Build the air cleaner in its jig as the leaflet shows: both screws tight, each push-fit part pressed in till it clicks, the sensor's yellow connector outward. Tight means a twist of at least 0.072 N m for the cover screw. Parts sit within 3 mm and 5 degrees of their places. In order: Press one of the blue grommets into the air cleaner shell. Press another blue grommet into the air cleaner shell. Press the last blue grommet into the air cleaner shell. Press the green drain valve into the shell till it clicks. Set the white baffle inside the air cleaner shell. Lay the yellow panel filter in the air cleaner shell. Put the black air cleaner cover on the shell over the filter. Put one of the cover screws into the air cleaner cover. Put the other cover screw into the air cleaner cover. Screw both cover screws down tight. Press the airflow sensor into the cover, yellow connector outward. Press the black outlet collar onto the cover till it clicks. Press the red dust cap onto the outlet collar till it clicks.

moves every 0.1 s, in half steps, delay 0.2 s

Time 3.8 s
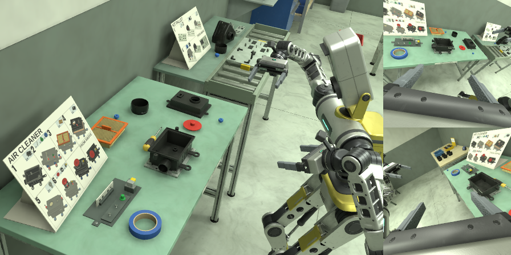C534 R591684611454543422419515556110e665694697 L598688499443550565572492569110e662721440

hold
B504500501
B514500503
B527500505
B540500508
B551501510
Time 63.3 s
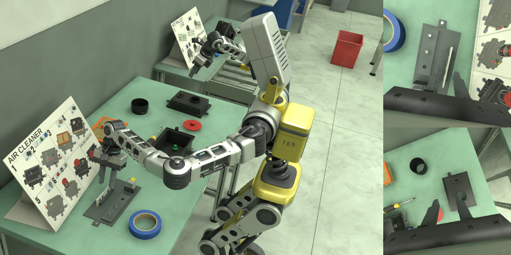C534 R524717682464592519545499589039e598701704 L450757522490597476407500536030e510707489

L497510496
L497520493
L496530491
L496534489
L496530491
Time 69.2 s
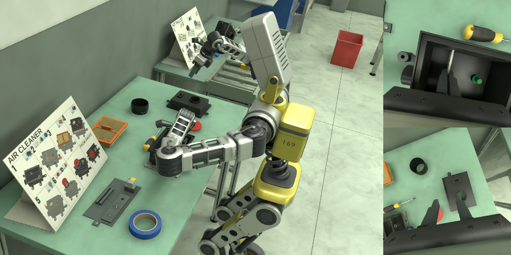C534 R524717682464592519545499589039e598701704 L503762578476597510536500593003e504706501

L500504500
hold
hold
L500502500
L500500500500500500517
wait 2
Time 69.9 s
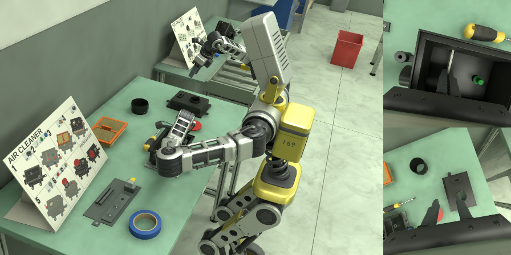C534 R524717682464592519545499589039e598701704 L503763578476597509536500593003e504706501

hold
hold
hold
L500486500
L500470500
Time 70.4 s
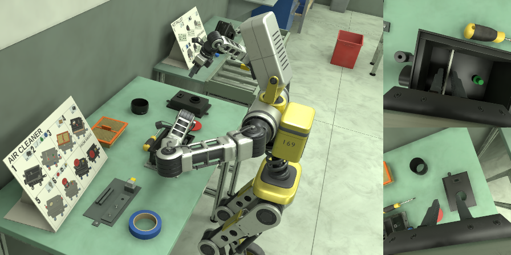C534 R524717682464592519545499589039e598701704 L503763578476597509536500593020e504707501

L500446500e498468498
L496428503
L476424515500498502500
L453434529501498504500
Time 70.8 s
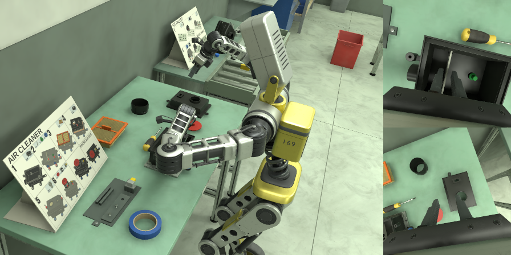C534 R524717682464592519545499589039e598701704 L502754578476597510536500593020e504703501

L429446542501498506500
L414458549503498507500
L406470553503498507500
L405480555502498508500
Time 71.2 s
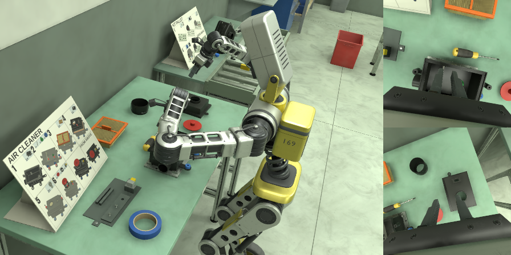C534 R524717682464592519545499589039e598700704 L493742583473596510535500594020e502696506

L403490557502498510500
L401498558504498509506
L403508555504498509500
L403516555504498509510
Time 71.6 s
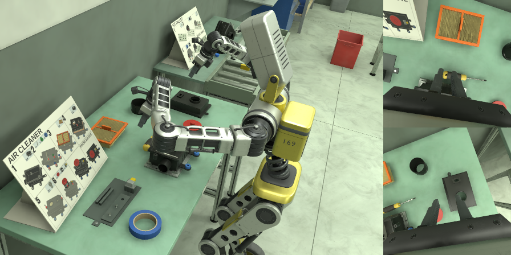C534 R524717682464592519545499589039e598700704 L470737597467594511533500594021e499695518

L405524555504498509500
L410534550502498510504
L422546541502498510500
L437552530504498509500
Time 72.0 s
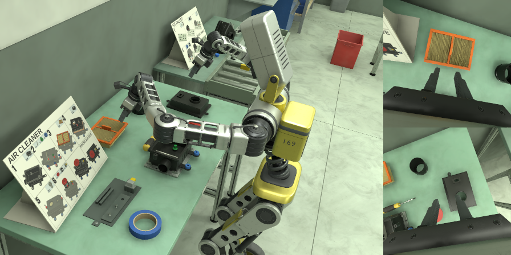C534 R524717682464592519545499589039e598700704 L450741609462592513531500595040e499696534

L457548518502498508500
L475534509501500506500
L491518504
hold
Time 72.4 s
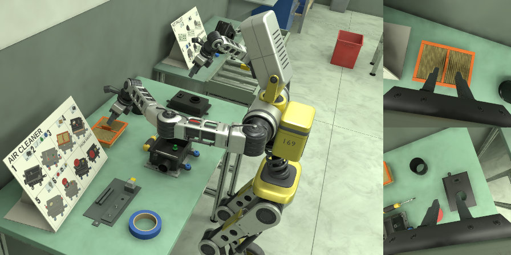C534 R524717682464592519545499589039e598700704 L438751615458590513530500595040e501701547

L500502500
hold
hold
hold
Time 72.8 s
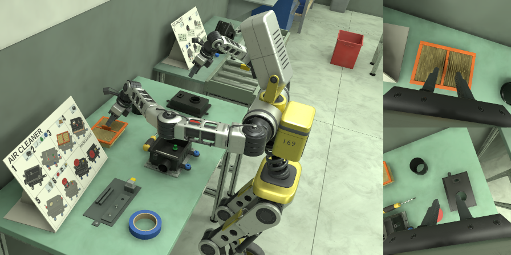C534 R524717682464592519545499589039e598700704 L437752615457589514530500595040e501702547

L494508499500498500500
L489518498
L485526499
L484530499500498502500
L486528501
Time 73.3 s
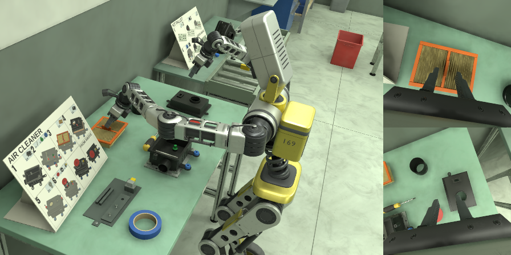C534 R524717682464592519545499589039e598700704 L436755615457589513530500596040e502703549

L488520502
L494512501
hold
L500500500
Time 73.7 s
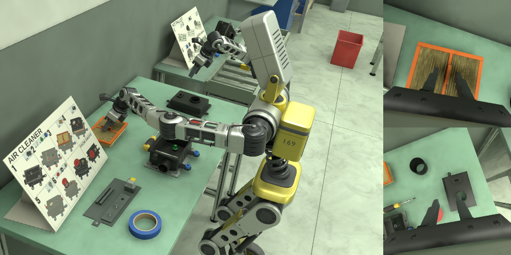C534 R524717682464592519545499589039e598700704 L433760615456589513529500596040e503705552

L500498500500500500460
hold
L500500500
hold
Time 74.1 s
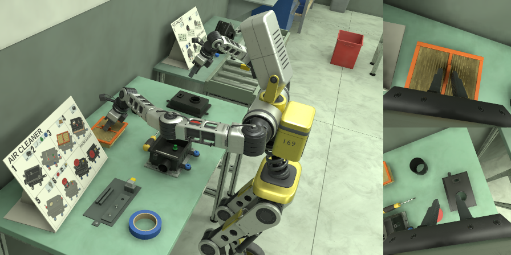C534 R524717682464592519545499589039e598700704 L433760615456589513529500596008e503706552

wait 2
L500490500
L500480500
L500462500
L500452500
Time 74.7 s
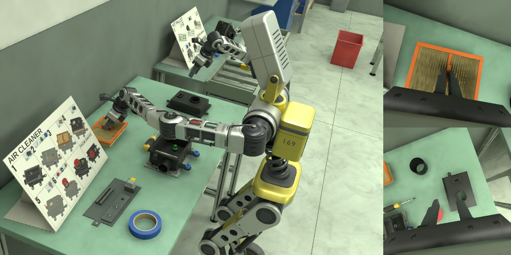C534 R524717682464592519545499589039e598700704 L433759615456589513529500596007e503705552

L500456500
L500472502
L500486500
hold
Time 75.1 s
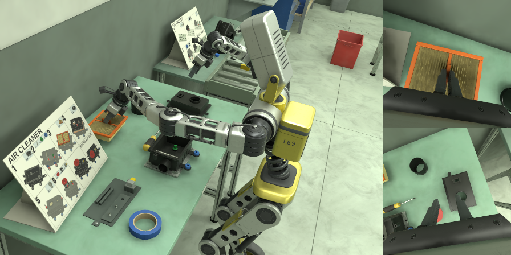C534 R524717682464592519545499589039e598700704 L433750615456589513529500596007e502701551

hold
hold
B496500500
B486500500
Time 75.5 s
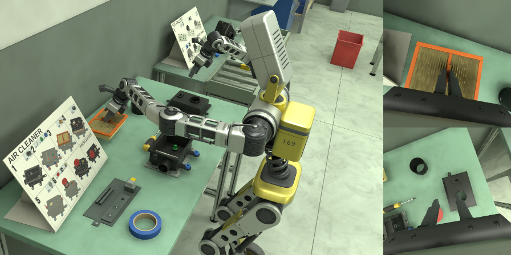C534 R524717682464592519545499589039e598700704 L433749615456589513529500596007e502700551

B477500499
B477500499
B487500499
hold
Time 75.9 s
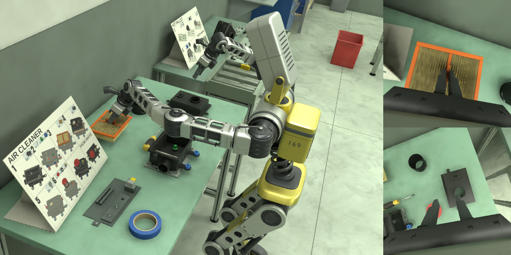C534 R530717680464592519545499589039e603700702 L439749613456589513529500596007e507700550

hold
hold
hold
hold
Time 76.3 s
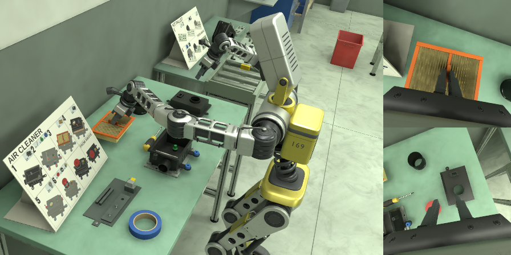C534 R532717679464592519545499589039e607700701 L441749612456589513529500596007e510700548

hold
L507492497
L517480493
L532464486500502500500
L547450481
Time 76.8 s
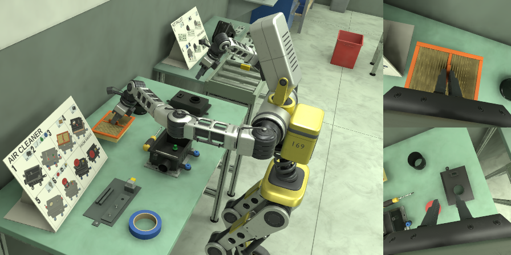C534 R532717679464592519545499589039e607700701 L442749612456589513529500596007e510700548

L562440474500502500500
L572438472
L579444468500502498500
L585454467500504498500
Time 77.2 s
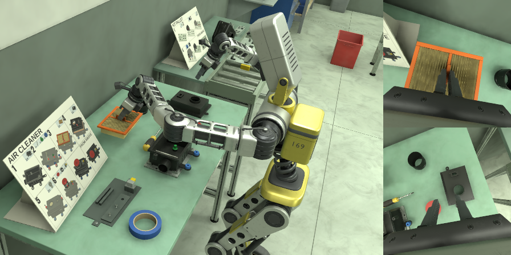C534 R532717679464592519545499589039e607700701 L451739608456589514530500595007e507696536

L591468464
L592482462500502500500
L594496462500504498500
L596506461
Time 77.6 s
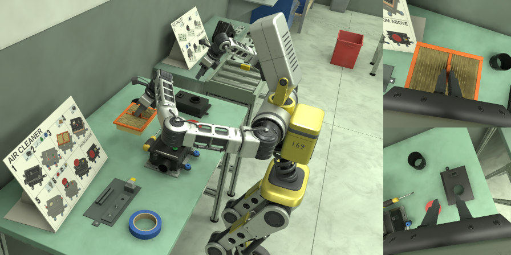C534 R532717679464592519545499589039e607700701 L469729601456589515532500595007e506692522

L596514461498502498500
L593522464498502500500
L585530467500502500500
L576538469500502498500e504510477
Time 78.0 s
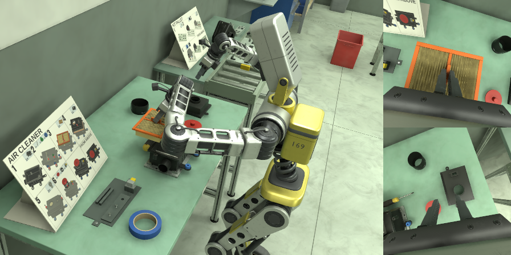C534 R532717679464592519545499589039e607700701 L490730592457589516534500594007e507692513

L549548480
L523552492
L506546499
L502532500
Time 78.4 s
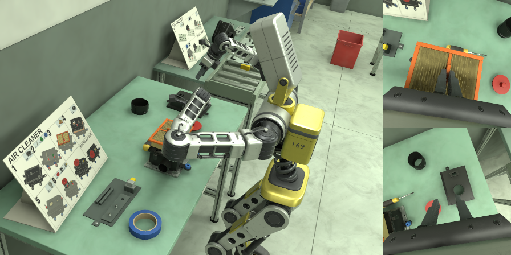C534 R532717679464592519545499589039e607700701 L505738586457589516536500593007e508695508

L502514500
hold
L500500500
hold
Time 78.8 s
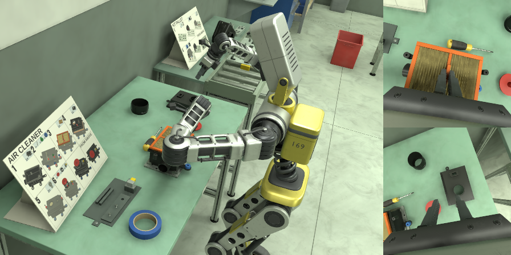C534 R532717679464592519545499589039e607700701 L506745586457589516536500593007e508699508

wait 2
L498498500
hold
L498500500
hold
L500500500
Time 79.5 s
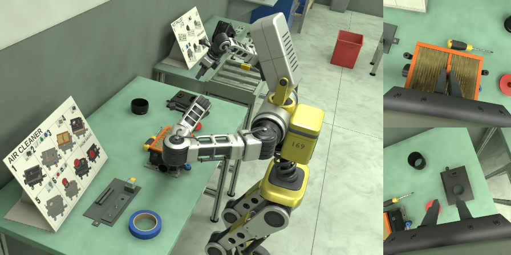C534 R532717679464592519545499589039e607700701 L506745586457589516536500593007e508699508

hold
L502502500
L502508500
L502512500500502500500
L502512500
L502508500
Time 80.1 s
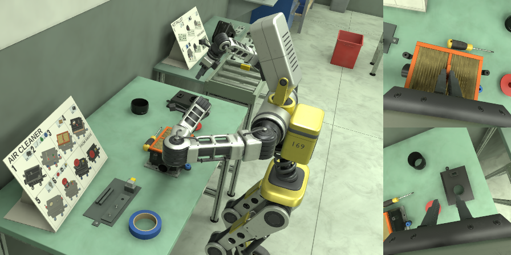C534 R532717679464592519545499589039e607700701 L506746586457589516536500593007e508700508

hold
hold
L500500500
L500500500500500500519
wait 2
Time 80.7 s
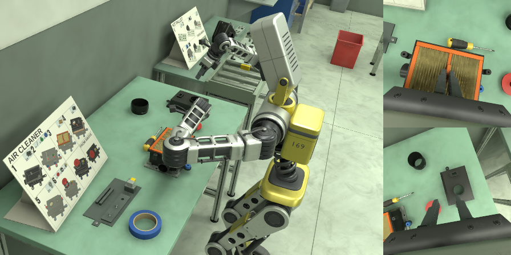C534 R532717679464592519545499589039e607700701 L506747586457589517536500593007e508700508

hold
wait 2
R498504502500492500503 L504488497
R499510506500482498510 L507476493
R501520514499466496500 L502462481500498500500
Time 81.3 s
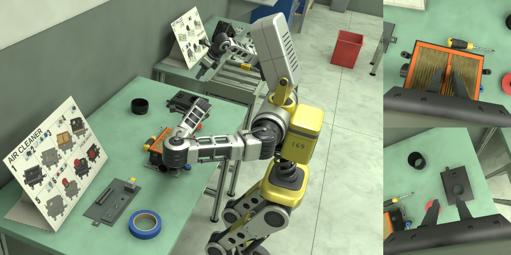C534 R532717679464592519545499590039e607700701 L506747586457589517536500593026e508700508

R500530520497450494508 L492452467500498498504
R499536525497440494500 L470448451500498498500
R499538527499434494508 L449452438499496496503
R501540526501430494500 L440454432499494496500
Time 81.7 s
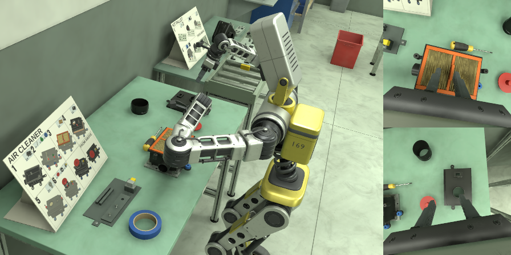C534 R532723683464593507517500599057e612702702 L505738580458589516536500593030e509697504

R501542528503430493508 L438454430497496496503
R503542528503430493500 L440454430497496496500e534480443
R503542528503430493506 L440456432500496498503
R503542526505430493500 L445458437500496498500
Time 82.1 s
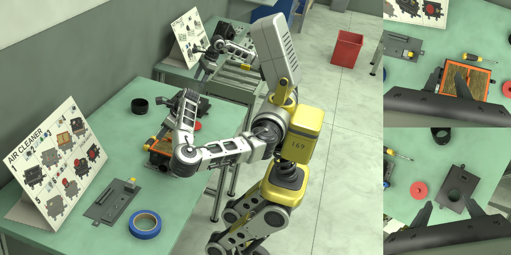C534 R532731689470595490466499594073e616705702 L492728566460590514533500594037e516693489

R502542522505430495504 L453464446498496498500
R503544516505430495500 L466474462498496498500
R504546511507430495500 L479484477
R503544506507436497500 L490494490
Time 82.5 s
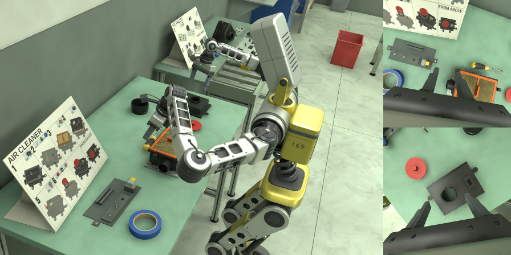C534 R533741694483596479423500564083e612707701 L481719553461591512530500595040e521691480

R502540500506444499500
R502528498504460499500
R501518496504474499500 L500500500
hold
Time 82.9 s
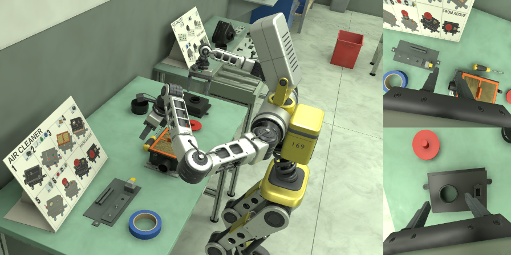C534 R533750695495598479403500524083e607710700 L479718551461591512529500596040e522691479

R500502500
R500500502500500500500
hold
R500500500
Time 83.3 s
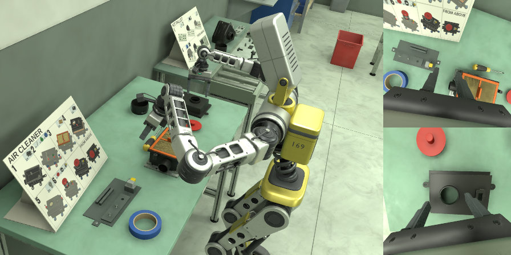C534 R533751694497598480401500516083e606711699 L479718551461591512529500596040e522691479

R498500498
R493506497
R491512494
R492524491
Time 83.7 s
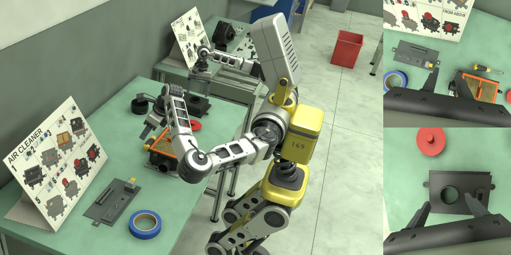C534 R533751694497598480401500516083e605711699 L479718551461591512529500596040e522691479

R495530493
R497528494
R499522496
hold
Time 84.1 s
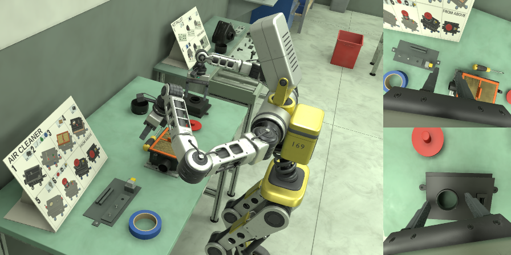C534 R531757693497598479401500516083e604712699 L479718551461591512529500596040e522691479

R500504498
R500500500500500502460
R500500500500500500460
R500500500500500500460
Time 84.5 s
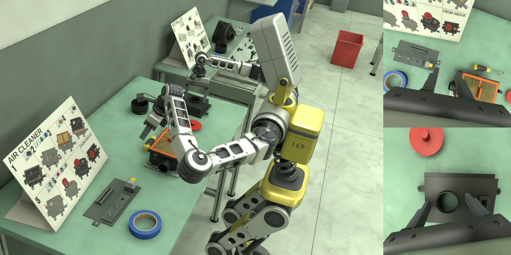C534 R531759692497598480401500516083e605713699 L479718551461591512529500596040e522691479

R500502500500500500490
R500502500500498500490
R500500500500498498490
hold
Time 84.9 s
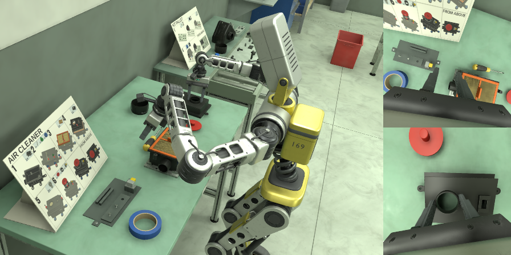C534 R531759692496598480401499516056e605713699 L479718551461591512529500596040e522691479

hold
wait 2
R500490500 L493500495500498500500
R500476498500502500500 L485500487500496500500
R495454483500508500500 L473500475500492500500
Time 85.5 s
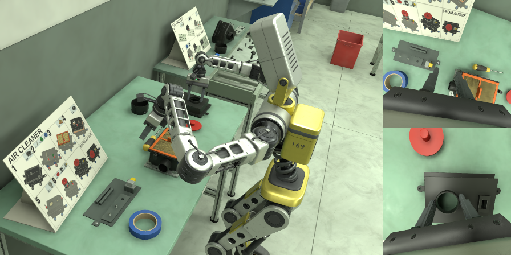C534 R531758692496598480401500516056e605713699 L479718551461591512529500596040e522691479

R493438465500516500500 L463500464500490500500
R489432441500524502500 L458500459500488500500
R486436425500532500500 L460500461500488500500
R482440418498536500500 L470500471500490500500
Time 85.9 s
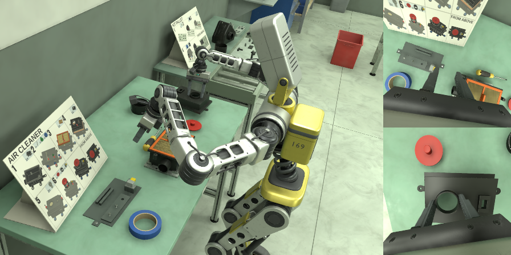C534 R530748687495598480403500524056e603711699 L473718545460591509523500597040e523691478

R482442416498536500500 L481500483500494500500
R484446416500536500500e461478489 L490500492
R483452414500536500500
R483462412500536500500
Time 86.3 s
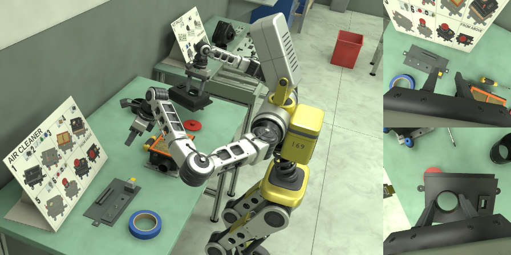C534 R526735669490598482413500549056e598708698 L467718540460591507517500599040e524692477

R483470410500536500500e451474479
R482478406498536500500e451470477
R482484404498536500500 Le500498500
R481492402500536500500
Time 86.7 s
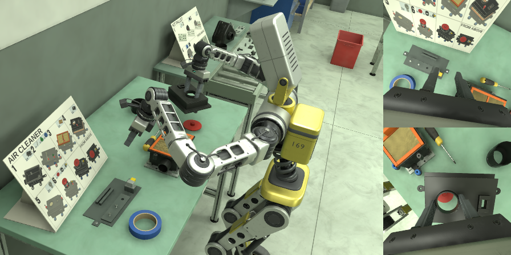C534 R523728650485598486429500571056e588703694 L467718539460591507517500599040e524691477

R479494400500536500500
R481500400500536500500
R481498400500536502500
R483498399500536502500e443470436 Le500502500
